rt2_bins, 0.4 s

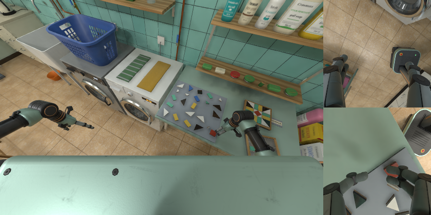R 359 -428 49, 0 0 -100, -45 89 0, 36, tips 0 -27 130, 12 26 131, -12 26 131. L 346 511 157, 0 0 -100, 0 -100 0, 126, tips 0 75 145, 12 -74 147, -12 -74 147. Base. Camera 119 1 801, 50 0 -87, 0 -100 0

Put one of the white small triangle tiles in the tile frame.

0 147 154 128 128 128 230 181 128 128 128 128 128 128 128 128 128 128 128 128 128 128 128 0 128 128 128 128 128 128 128 128 128 128 128 128
